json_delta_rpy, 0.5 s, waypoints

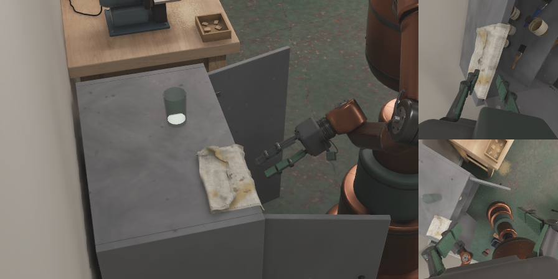R 501 94 1326, 0 0 -100, 0 -100 0, 138. L 256 549 927, 59 63 -50, -35 -36 -87, 50. Camera -309 1710 2177, 41 -62 -67, -85 -53 -3

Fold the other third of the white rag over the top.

{"right": {"position": {"x": 0.5, "y": 0.3, "z": -0.2}}, "left": {"position": {"x": 26.8, "y": 27.3, "z": -24.5}, "rotation": {"roll": 3.7, "pitch": -3.1, "yaw": -1.2}}}
